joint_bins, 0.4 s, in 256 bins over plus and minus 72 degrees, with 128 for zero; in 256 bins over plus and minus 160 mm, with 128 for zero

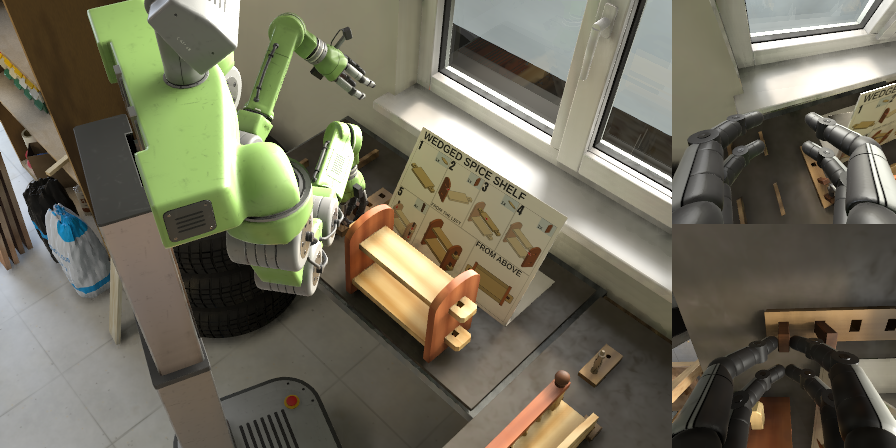R joints -56 22 37 28 31 -107 70, 384 227 875, 2 -5 -100, 94 33 0, 10, tips 19 -13 147, 18 13 147, -18 8 147, -18 -6 147. L joints 44 -30 83 71 69 -112 94, 503 417 1128, 69 -9 -72, -2 -100 10, 44, tips 18 30 147, 18 -30 147, -18 -30 147, -18 30 146. Torso joints 808. Base. Camera -80 -907 2201, 24 63 -74, 92 -38 -3

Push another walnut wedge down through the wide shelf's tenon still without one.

128 127 131 128 129 125 129 0 128 150 116 128 98 110 128 103 110 128 154 109 128 128 128 128 128 128 128 90 128 128 128 128 128 128 128 128 128 128 128 128 128 128 128 128
